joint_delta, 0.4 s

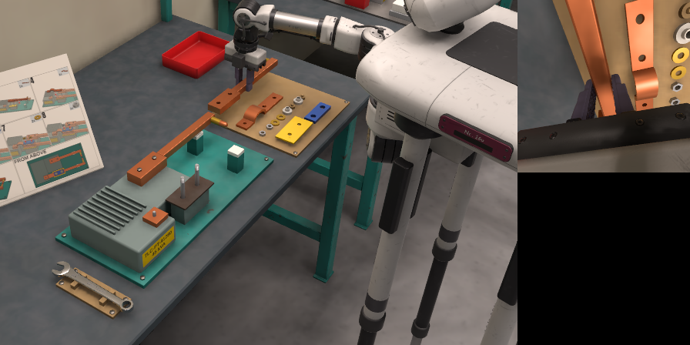R joints 54 94 -89 81 -86 91 -73, 817 -138 918, 0 1 -100, -98 -18 0, 24. Torso joints 624. Base. Camera -378 1173 2044, 50 -59 -63, -73 -68 5

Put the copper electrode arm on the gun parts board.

R502473476508476469504476 B500500500
